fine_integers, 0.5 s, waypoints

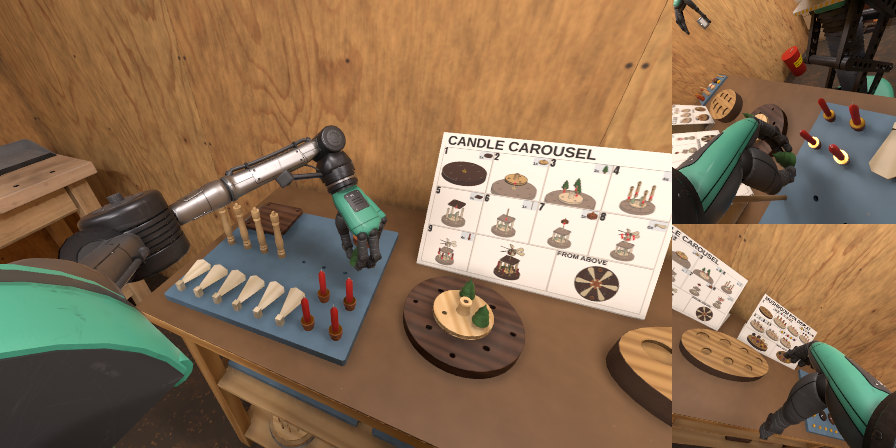R 382 -415 332, 25 0 -97, 97 0 25, 96, tips 15 -12 123, 21 106 124, 4 106 125, -13 107 122, -28 104 102. L 482 304 103, -1 1 -100, 29 96 1, 20, tips 15 -30 124, 24 -65 125, 6 -65 125, -10 -43 56, -22 -42 50. Base. Head 36 32. Camera 108 53 509, 64 50 -58, 59 -80 -5
38179,-41511,33219,20805,20863,2643,9600,1497,-1196,12309,2110,10565,12424,396,10618,12530,-1254,10669,12163,-2815,10436,10223,48206,30447,10263,-4613,-30997,-125,1977,1525,-3034,12369,2375,-6479,12512,649,-6545,12522,-981,-4327,5566,-2179,-4158,5050,0,0,0,6363,5571

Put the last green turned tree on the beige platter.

38178,-41469,33263,20888,20889,2624,9600,1493,-1193,12310,2112,10562,12425,393,10616,12531,-1256,10666,12164,-2816,10434,10224,49207,16992,10065,-4681,-30978,-29,517,1688,-4237,11995,2285,-5853,12398,626,-5902,12308,-995,-4280,5580,-2143,-4159,5048,-14,11,1,6363,5571
